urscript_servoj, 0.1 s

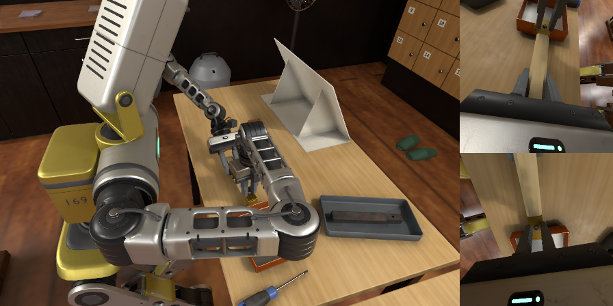R joints 92 14 -93 108 -89 88 -12, 344 11 63, 1 -1 -100, 96 28 0, 18. L joints 70 80 -98 131 -65 27 -57, 320 131 34, 16 -81 -57, -98 -19 0, 29. Torso joints 282. Base. Camera 177 -550 732, 14 73 -67, 98 -18 1
servoj([1.6042, 0.2450, -1.6172, 1.8899, -1.5571, 1.5344, -0.2098]) # right
rq_move(213) # right
servoj([1.2185, 1.3889, -1.7051, 2.2905, -1.1376, 0.4712, -1.0010]) # left
rq_move(187) # left
set_torso([0.282])
set_base([0.000, 0.000, 0.0000])

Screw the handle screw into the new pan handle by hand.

servoj([1.6048, 0.2451, -1.6180, 1.8875, -1.5559, 1.5366, -0.2191]) # right
servoj([1.2181, 1.3891, -1.7046, 2.2906, -1.1358, 0.4712, -1.0029]) # left
rq_move(254) # left
set_base([0.000, 0.000, 0.0001])
